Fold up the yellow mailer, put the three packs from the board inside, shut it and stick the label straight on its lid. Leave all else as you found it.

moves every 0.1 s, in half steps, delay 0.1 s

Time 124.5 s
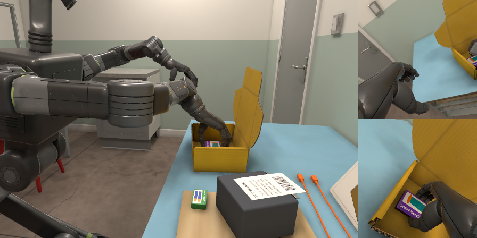C517 R530585451500600500600500496049t514516624i521580625m504580625r488580622l472576609e475530378 L505547514515598487401514493070t515496625i521411626m504411625r487410621l473410609e422515578

Rt501513498i500493499m500495499r500498500
Rt499500500i500499500m500499500r500499500
Rt500499500i500501500m500501500r500501500l500501500
Rt500499500i500502500m500502500r500502500l500502500
Rt500499500i500502500m500502500r500503500l500503500
Rt500498500i500503500m500503500r500503500l500504500
Rt500492500i500507500m500508500r500507500l500510500
Rt501493500i500505500m500508500r500504500l500509500
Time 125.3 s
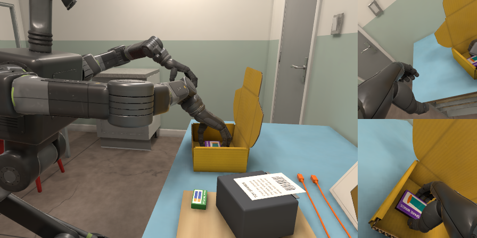C517 R530586451500600500600500496057t514512624i521584625m504583625r487584622l472581610e475531378 L505547514515598487401514493070t515496625i521411626m504411625r487410621l473410609e422515578

Rt501496500i500501500m500507500
Rm500504500
hold
hold
R500488497m501500500
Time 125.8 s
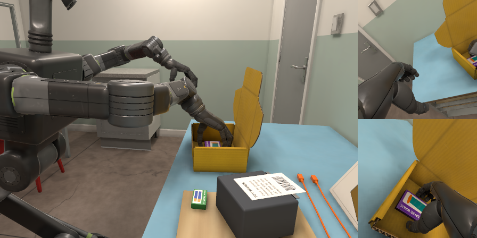C517 R530586451500600500600500496068t515506624i521587625m504591625r487587622l472589609e475531378 L505547514515598487401514493070t515496625i521411626m504411625r487410621l473410609e422515578

R500470497
R500444497m500497500
R498426499m499495500l500501500
R500410500e499450504
